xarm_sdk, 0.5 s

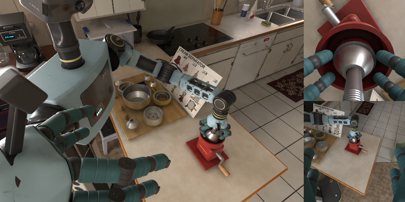R 309 -298 660, 40 75 -53, 89 -45 4, 112, tips 19 -66 131, 19 66 131, -19 66 131, -19 -66 131. L 556 151 151, 2 -1 -100, -100 -1 -2, 56, tips 19 36 119, 19 -36 119, -19 -36 119, -19 36 119. Base. Camera 385 -415 864, -15 71 -69, 98 21 0
right.set_servo_cartesian([309.4, -298.2, 660.0, 175.6, -58.0, 67.1])
right.set_gripper_position(850)
right.move_thumb(18.6, -65.8, 131.2)
right.move_index(18.6, 65.7, 131.2)
right.move_middle(-18.6, 65.7, 131.2)
right.move_ring(-18.6, -65.7, 131.2)
left.set_servo_cartesian([556.2, 150.7, 151.2, -179.1, -0.4, -89.7])
left.set_gripper_position(427)
left.move_thumb(18.5, 36.2, 119.3)
left.move_index(18.6, -36.2, 119.1)
left.move_middle(-18.6, -36.1, 119.0)
left.move_ring(-18.6, 36.2, 119.1)
base.move(0.0, 0.0, 0.0)

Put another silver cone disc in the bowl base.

right.set_servo_cartesian([309.3, -298.1, 660.1, 175.6, -58.0, 67.0])
left.set_servo_cartesian([556.3, 150.9, 237.2, -179.1, -0.4, -89.7])
left.set_gripper_position(430)
left.move_thumb(18.6, 36.0, 119.4)
left.move_index(18.6, -36.0, 119.7)
left.move_middle(-18.6, -36.1, 118.9)
left.move_ring(-18.6, 36.2, 118.9)
base.move(0.1, 0.0, 0.0)
